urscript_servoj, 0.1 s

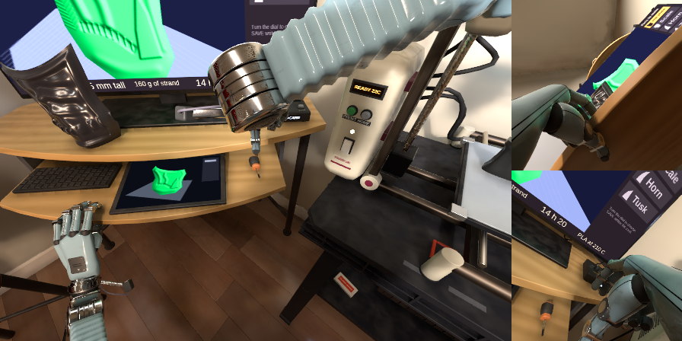R joints 136 52 -108 123 -119 81 -60, 578 -51 229, 13 -3 -99, 95 -26 14, 89, tips 16 36 127, 26 142 128, 7 142 127, -9 63 71, -21 61 63. L joints 22 4 49 59 147 -66 -146, 568 410 -13, 97 14 -22, -21 -2 -98, 24, tips 16 -69 127, 25 -110 127, 6 -110 128, -11 -109 122, -28 -106 106. Torso joints 254. Head -5 42. Camera 180 -7 473, 74 -6 -67, -9 -100 0
servoj([2.3684, 0.8999, -1.8849, 2.1477, -2.0812, 1.4219, -1.0508]) # right
rq_move(44) # right
set_thumb([0.016, 0.036, 0.127]) # right
set_index([0.026, 0.142, 0.128]) # right
set_middle([0.007, 0.142, 0.127]) # right
set_ring([-0.009, 0.063, 0.071]) # right
set_little([-0.021, 0.061, 0.063]) # right
servoj([0.3800, 0.0772, 0.8568, 1.0290, 2.5573, -1.1521, -2.5560]) # left
rq_move(198) # left
set_thumb([0.016, -0.069, 0.127]) # left
set_index([0.025, -0.110, 0.127]) # left
set_middle([0.006, -0.110, 0.128]) # left
set_ring([-0.011, -0.109, 0.122]) # left
set_little([-0.028, -0.106, 0.106]) # left
set_torso([0.254])
set_head([-0.0867, 0.7341])

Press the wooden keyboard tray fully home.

servoj([2.3670, 0.9005, -1.8859, 2.1477, -2.0824, 1.4206, -1.0508]) # right
set_thumb([0.016, 0.036, 0.126]) # right
set_index([0.026, 0.142, 0.127]) # right
set_little([-0.020, 0.061, 0.063]) # right
servoj([0.3889, 0.0777, 0.8512, 1.0402, 2.5399, -1.1113, -2.5457]) # left
rq_move(232) # left
set_thumb([0.018, -0.083, 0.124]) # left
set_index([0.024, -0.099, 0.126]) # left
set_middle([0.006, -0.103, 0.126]) # left
set_ring([-0.011, -0.107, 0.122]) # left
